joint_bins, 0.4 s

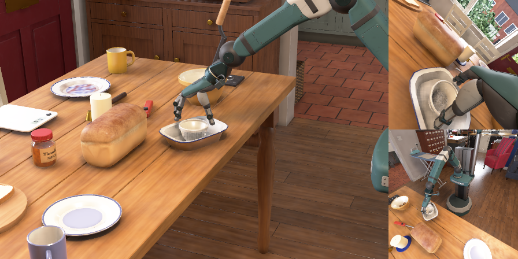R joints -3 33 95 15 0, 690 46 72, 0 0 -100, 100 5 0, 95, tips 15 -8 124, 21 102 125, 4 102 125. Torso joints 480. Camera -53 1678 813, 38 -83 -40, -91 -41 -1

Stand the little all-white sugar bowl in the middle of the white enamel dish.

128 99 136 149 128 253 128 128 128 128 128 128 129 128 129 128
